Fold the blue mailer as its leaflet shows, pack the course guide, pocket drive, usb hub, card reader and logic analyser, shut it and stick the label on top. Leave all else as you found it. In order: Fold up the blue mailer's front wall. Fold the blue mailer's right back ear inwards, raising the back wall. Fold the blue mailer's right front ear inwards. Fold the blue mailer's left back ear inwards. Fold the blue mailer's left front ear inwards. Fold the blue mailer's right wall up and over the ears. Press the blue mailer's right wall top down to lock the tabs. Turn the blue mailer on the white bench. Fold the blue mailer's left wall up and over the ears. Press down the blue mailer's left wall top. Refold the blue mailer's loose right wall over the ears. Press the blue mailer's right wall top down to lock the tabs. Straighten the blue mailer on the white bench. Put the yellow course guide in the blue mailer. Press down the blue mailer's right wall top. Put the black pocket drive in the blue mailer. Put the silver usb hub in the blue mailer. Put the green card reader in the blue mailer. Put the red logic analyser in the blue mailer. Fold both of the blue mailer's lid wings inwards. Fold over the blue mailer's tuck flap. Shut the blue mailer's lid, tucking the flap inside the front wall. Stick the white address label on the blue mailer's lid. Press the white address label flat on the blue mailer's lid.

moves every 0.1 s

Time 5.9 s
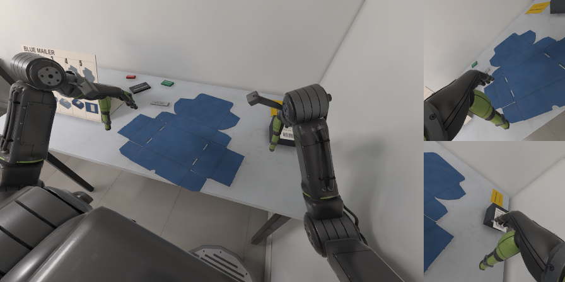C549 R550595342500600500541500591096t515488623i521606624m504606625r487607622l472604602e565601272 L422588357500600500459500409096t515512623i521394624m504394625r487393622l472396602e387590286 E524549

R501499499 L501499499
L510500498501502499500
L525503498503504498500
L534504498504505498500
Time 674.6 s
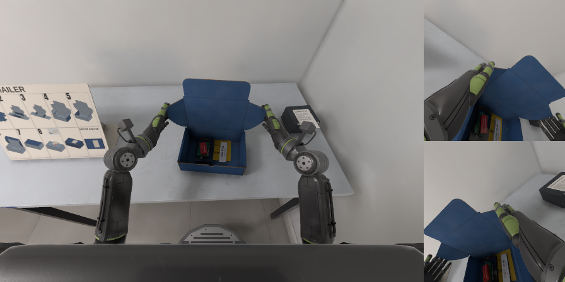C554 R530606345412526540544511589031t555604574i526645594m504654602r482644598l460623585e565626236 L472606346590525536540489409031t555396574i526353592m504346602r482356598l460377585e432627238 E500555

R483498492500507500500i502498503e481502487 L517499492500492500500e519502487
R483499493500505500500e486501490 L517499492500494500500i501503504e515501489
R487499497500503500500 L512500495i501503504
Ri501496505 Li500503503
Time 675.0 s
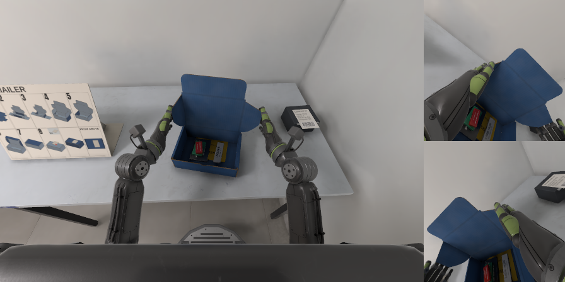C554 R525606343416525548552511585031t555604574i527645595m504654602r482644598l460623585e557627231 L477605344586525544547490412030t555396574i528355595m504346602r482356598l460377585e438627234 E500555

R497500501i501496504 Li499503504
Li499503503
Ri501497504 Li499502502
Ri501497503 Li499501500
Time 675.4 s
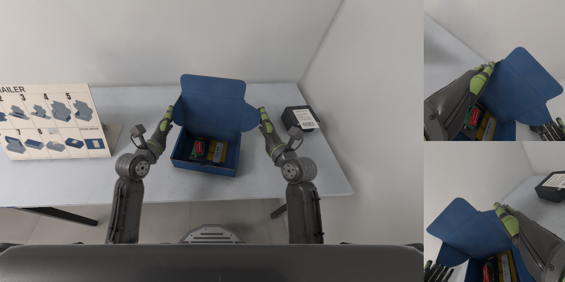C554 R525606343416525548552511585030t555604574i527643597m504654602r482644598l460623585e557627231 L477606344587525543547490412029t555396574i527358598m504346602r482356598l460377585e438627234 E500555

Ri501497503 L500499500500500500500i499501500
Ri501498502 Li500500499
hold
hold
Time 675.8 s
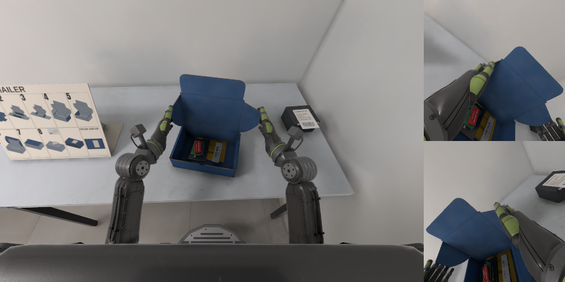C554 R525606343416525547551511585029t555604574i527642598m504654602r482644598l460623585e557627231 L477606344587525543547490412029t555396574i526357597m504346602r482356598l460377585e439627234 E500555

Ri501500501
Li501500500
Ri500499500e506500500 L499499498500504500500e480499504
L496500496500511500500i501500500
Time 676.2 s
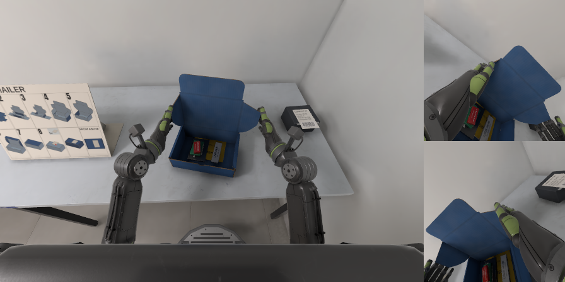C554 R525606343416525547551511585029t555604574i527643598m504654602r482644598l460623585e558627231 L477606343588525540543490410030t555396574i526356596m504346602r482356598l460377585e435627234 E500555

R497499499e508499499 L492500495500516500500i501500500
R495499497e509499498 L490500495500517500500
R494500494500500499500e505499495 L492499495500514500500i500500501
R492499491500501500500i501501498e499500491 L496499495500510500500
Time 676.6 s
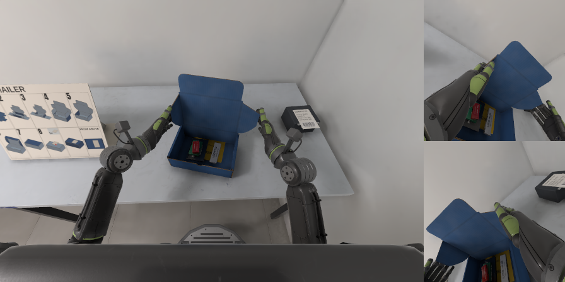C554 R524606341416526548552510585029t555604574i526641600m504654602r482644598l460623585e561626230 L474606340595525520523490403031t555396574i527354593m504346602r482356598l460377585e415622239 E500555

R490499488500502500500i501501497e495499489 L499500495500506500500i501503504e482493503
R488499488500502500500i501501497 L501500495i501504506
R488499490500501500500i501501497e492499490 L501501496i501505506
R487500491500501500500i502501496e494499491 L501501497i500506507
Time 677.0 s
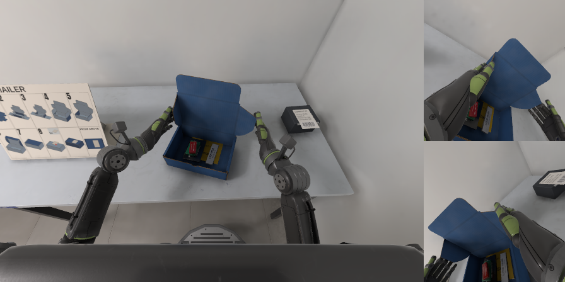C554 R520606337418526551555511583029t555604574i526643598m504654602r482644598l460623585e557626225 L473606339595525517521490403031t555396574i527355595m504346601r482356598l460377585e411620239 E500555

R490500493500501500500i502502496 L502501497i500506507m500501501
Ri502502495
R498499499i502500497 L502500499
Ri502499499
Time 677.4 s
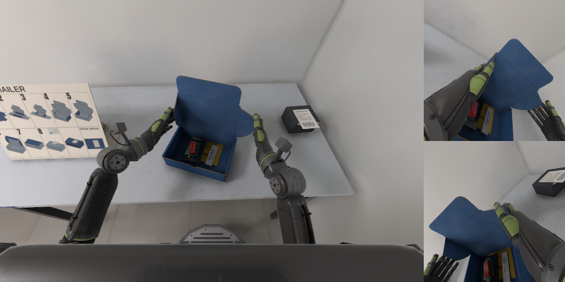C554 R518606336418525552556511582031t555604574i528645592m504654601r482644598l460623585e555626223 L473606339595525517520490403029t555396574i528356597m504346602r482356598l460377585e411620238 E500555

Li499503504
Ri500500502 Li499503503
Ri499499504m501499501
Re506500501 L499500500i498503503
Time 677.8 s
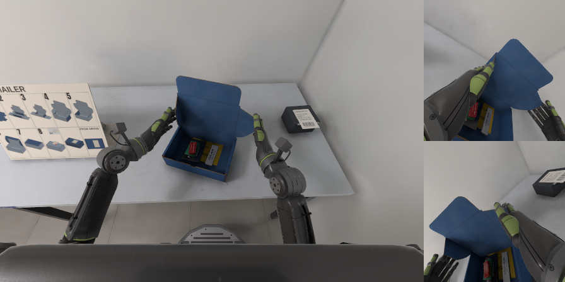C554 R518606336419525552556511582031t555604574i528646593m504654602r482644598l460623585e555626223 L473606339595525517520490403028t555396574i527359600m504346602r482356598l460377585e411620239 E500555

Ri499498503m501499501 L493500500500502500500i498502502
R501500500i499498503e511500502 L488500502500503500500
R501500501i499498503e514500503 L484500505501504500500i499500499
R502500501i499498504 L483500510501505498500i499499498
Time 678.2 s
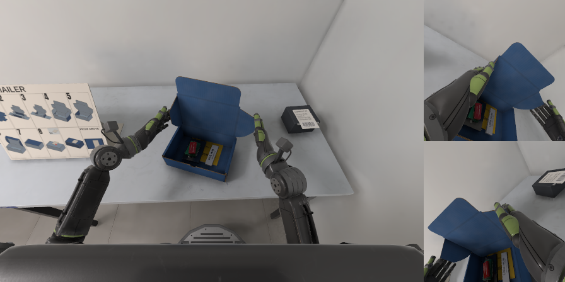C554 R519606336419526552556510582030t555604574i527645594m505653602r482644598l460623585e559626224 L468607340596525514516491402027t555396574i526362603m504346602r482356598l460377585e405618240 E500555

R503500501e513499503 L482500513502506497500i499498496
R504500501i500496505e516499504 L483500515503507496500i500497495
R505500501i500498503e516499504 L485499515503507496500i501496494
R505500502i500498502e515498504 L488499515502506496500
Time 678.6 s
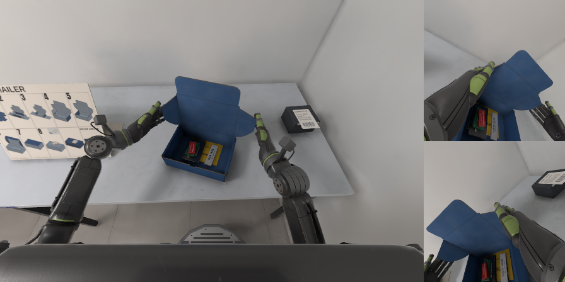C554 R520606336418526552556511582029t555604574i527643598m505653602r482644598l460623585e565625225 L461607346598519505506494400027t555396574i526361602m504346602r482356598l460377585e401615246 E500555

R506499502i500499501 L490499514501505496500
R505499502i500500499e511498504 L494499510501504497500
Ri500502498 L498499505
hold
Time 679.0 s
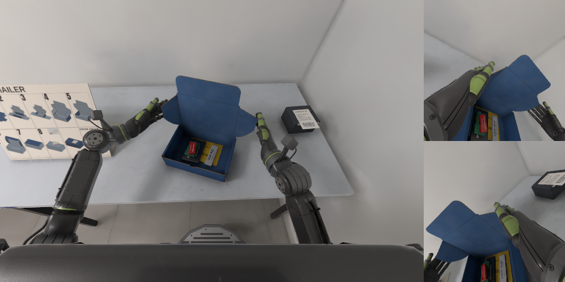C554 R521606337418526552555511583030t555604574i527644597m505653602r482644598l460623585e569625226 L458607350599515500501495400028t555396574i526360601m504346602r482356598l460377585e403615251 E500555

hold
Ri500501499
Ri500501498
L500499499
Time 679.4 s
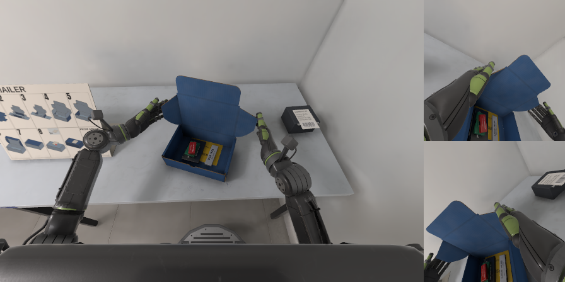C554 R521606337418526552555511583030t555604574i527644597m505653602r482644598l460623585e569625226 L458607350599515500501495400028t555396574i526360601m504346602r482356598l460377585e403615251 E500555

hold
Ri500501498
R501500502502501501500i500501498 L503498499500499500500
R502501506505502502500i500502497 L507498498500498500500
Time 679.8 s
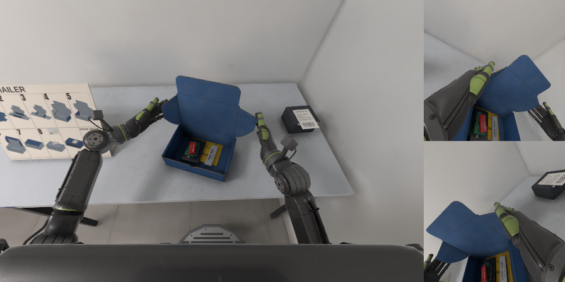C554 R522606338419524553556509582029t555604574i526641600m505653602r482644598l460623585e569625226 L459606350599515501502495400028t555396574i526360601m504346602r482356598l460377585e403615251 E500555

R501502510506502502500 L509498498500497501500i501497496
R500503512507502503500i501502497e497502504 L510497498501496501500
R498501509506502502500 L509498497501496501500
R498500503e500500502 L509499495
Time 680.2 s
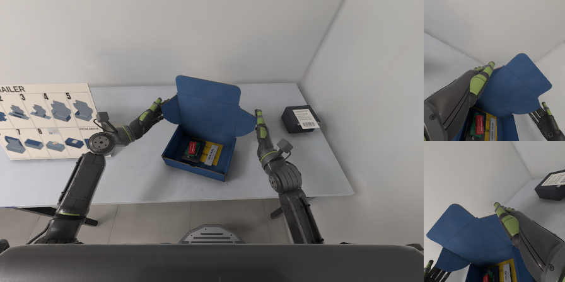C554 R521607342420517557558504581028t555604574i527641600m505653602r482644598l460623585e567625227 L463606349598517507507496400028t555396574i526360601m504346602r482356598l460377585e403616249 E500555

R497499499 L510499493500496500500
R498499497i500502498e505499500 L513500491500493500500
R499499496i500503496 L516500489500492500500
R499499496e507499500 L517499490500493500500i500497496
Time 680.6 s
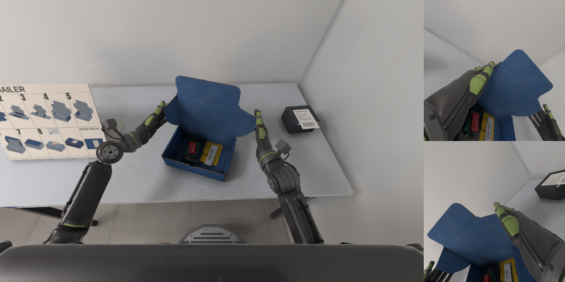C554 R520607342420517557558504581029t555604574i527642599m505653602r482644598l460623585e568625227 L468606346597517516517496402028t555396574i526360601m504346602r482356598l460377585e405618244 E500555

R498499496i500502496 L517499492500493500500i500496495
R498499496 L516499495500493500500i500496495
R498499497i500502495 L513499496500495500500i501496494
R498499497i500502495 L509501496i501497495
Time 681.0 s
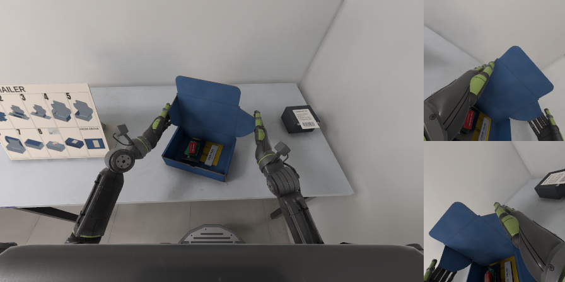C554 R519607340420517557558504581030t555604574i526643597m505653602r482644598l460623585e569625226 L474606344596516524525496403029t555396574i526357597m504346602r482356598l460377585e413621239 E500555

L505502497i501498495
R499499499 L503501498500500500500i501498495
Ri500498503 Li500498495
Ri500499503 Li500498495
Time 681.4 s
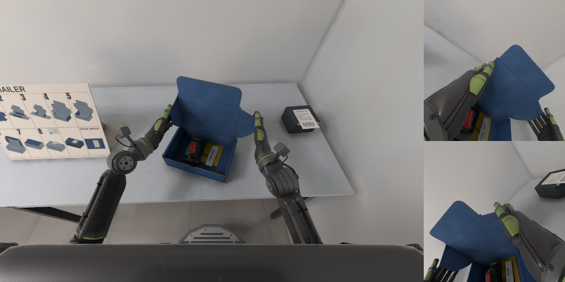C554 R519607340420517557558504581030t555604574i526643595m505653602r482644598l460623585e568625226 L475607344596516525526496403030t555396574i528355596m504346602r482356598l460377585e415622238 E500555

Li500497493
Ri500498503 Li500497493
Ri501499502 Li500497492
Li500499498
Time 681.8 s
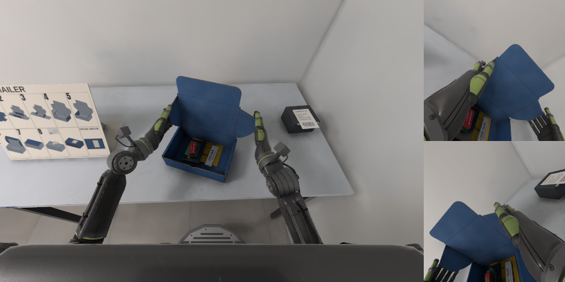C554 R519607340420517557558504581030t555604574i527644596m505653602r482644598l460623585e568625226 L474607344596517525526496403032t555396574i528352587m504346602r482356598l460377585e414622238 E500555

Li499502505
L500499501i499504507
Ri500500501 Li500503505
hold
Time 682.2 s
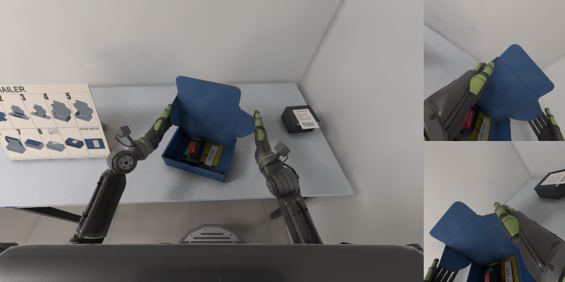C554 R519607340420517557559504581030t555604574i527645596m505653602r482644598l460623585e568625226 L474607344596516525526496403031t555396574i527354593m504346602r482356598l460377585e414622239 E500555

Ri500498502 Li500501502
Ri499496504
Ri500499500 Li500502503
Ri500502497 Li500503504
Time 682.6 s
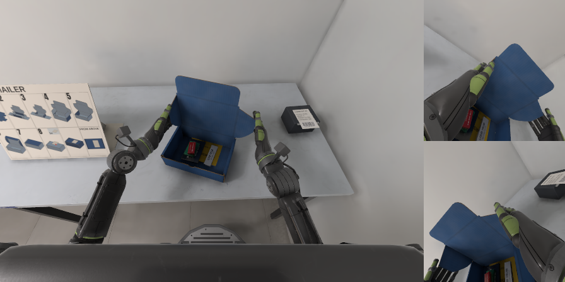C554 R519607340420517557559504581028t555604574i527640601m505653602r482644598l460623585e568625226 L474607344595516525526496403031t555396574i527354594m504346602r482356598l460377585e414622239 E500555

Li500504505
Ri500503495 Li500504506
Ri500503495
R496500498500501501500i500502495e497500498
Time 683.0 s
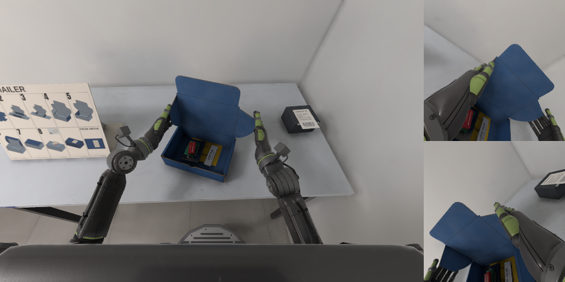C554 R519607340420517557559504581029t555604574i527643598m505653602r482644598l460623585e568625226 L474607344595516525526496404030t555396574i527356596m504346602r482356598l460377585e415622239 E500555

R494500496500502501500i500502495 Li499505505
R492499494500503500500i500499498e486501493 L503499499i499506506
R491498494500504500500i500502496 Li499504504
R490498494500504500500i501500500e480501492 Li499503503
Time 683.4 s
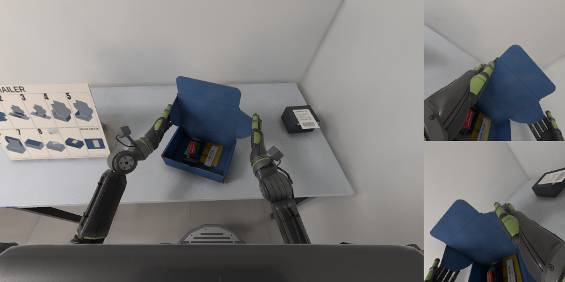C554 R516607338423516562563504577031t555604574i526645593m505654601r482644598l460623585e562625223 L474607344595516525526496404029t555396574i526357597m504346602r482356598l460377585e415622238 E500555

R490498495500504500500m499500500 Li500503503
R489498495500504500500i501499503e480499492 Li500503503
R489498495500504500500i500499503m500499501
Ri500498503e490500497
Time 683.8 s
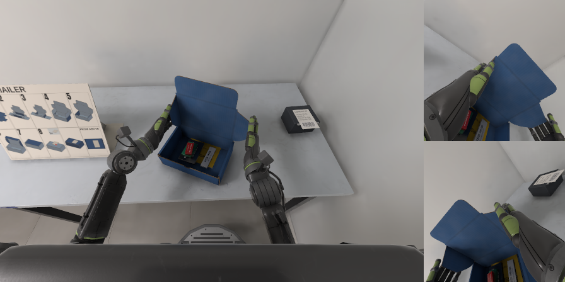C554 R513606336427516567568505573031t555604574i526646593m504653602r482644598l460623585e553625219 L474607344595516526527496404031t555396574i526355594m504346601r482356598l460377585e415622238 E500555

Ri500497504 Li501505506
Ri501497504 Li501506507m500501501
Ri501497504
Ri501497504 Li500507508
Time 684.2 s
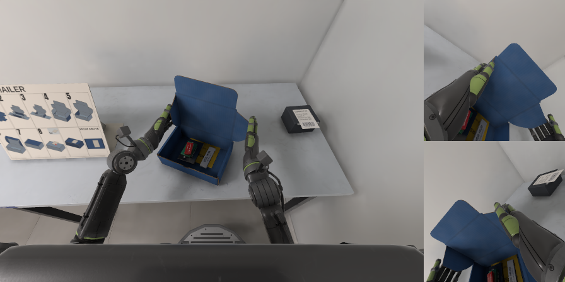C554 R513606336427516567568505573030t555604574i526645594m504653602r482644598l460623585e553625218 L474606344595516526527496404030t555396574i527355595m504346601r482356598l460377585e415622238 E500555

Ri501497504
Ri501497504
Ri501498503 Li501507508m500501502
Ri501497504
